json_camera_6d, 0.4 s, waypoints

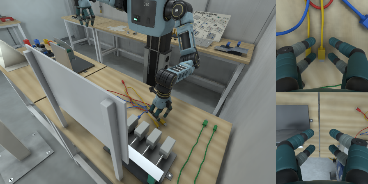R -306 -414 821, -2 77 64, 80 40 -45, 29, tips 19 -23 131, 19 22 131, -19 23 131, -19 -23 131. L 109 115 691, -2 77 64, 82 -35 45, 25, tips 18 21 131, 19 -20 131, -19 -20 131, -19 21 131. Base. Camera 1360, 2 -77 -64
{"right": {"position": [-0.306, -0.414, 0.821], "rotation": [0.599, -0.498, 0.627, 0.801, 0.396, -0.450], "gripper": 0.029, "thumb": [0.019, -0.023, 0.131], "index": [0.019, 0.022, 0.131], "middle": [-0.019, 0.023, 0.131], "ring": [-0.019, -0.023, 0.131]}, "left": {"position": [0.109, 0.115, 0.691], "rotation": [-0.565, -0.538, 0.625, 0.825, -0.347, 0.446], "gripper": 0.025, "thumb": [0.018, 0.021, 0.131], "index": [0.019, -0.020, 0.131], "middle": [-0.019, -0.020, 0.131], "ring": [-0.019, 0.021, 0.131]}, "base": [0.000, 0.000, 0.000]}

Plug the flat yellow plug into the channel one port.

{"right": {"position": [-0.306, -0.414, 0.821], "rotation": [0.599, -0.498, 0.627, 0.801, 0.396, -0.450], "gripper": 0.029, "thumb": [0.019, -0.023, 0.131], "index": [0.019, 0.023, 0.131], "middle": [-0.019, 0.022, 0.131], "ring": [-0.019, -0.023, 0.131]}, "left": {"position": [0.107, 0.129, 0.703], "rotation": [-0.565, -0.537, 0.626, 0.824, -0.345, 0.448], "gripper": 0.025, "thumb": [0.018, 0.021, 0.131], "index": [0.019, -0.020, 0.130], "middle": [-0.019, -0.021, 0.131], "ring": [-0.019, 0.021, 0.131]}, "base": [0.000, 0.000, -0.001]}
